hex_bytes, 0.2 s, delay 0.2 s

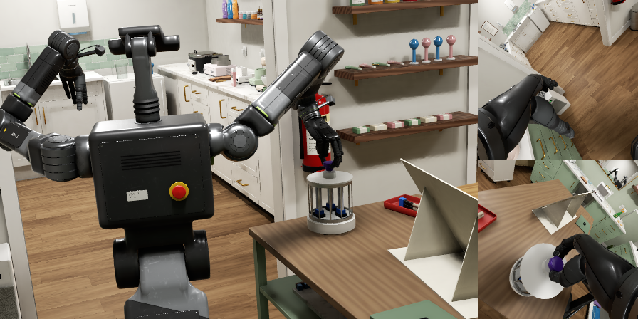R 241 528 1934, 1 100 -1, 53 -1 -85, 32, tips 14 23 124, 24 70 125, 7 70 125, -10 43 56, -22 42 51. L -523 315 2052, 0 100 0, 12 0 -99, 96, tips 15 12 123, 21 -106 124, 4 -106 125, -13 -107 122, -28 -104 102. Base. Camera 1625, -2 25 97, 100 7 0

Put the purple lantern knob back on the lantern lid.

7FA7FF7FC8018082BB8308027D27FA7FD80A8008008178008017EF8387F87EE83A7FA80A7FD800800800000800800800800800800800800800800800800800800800800800800
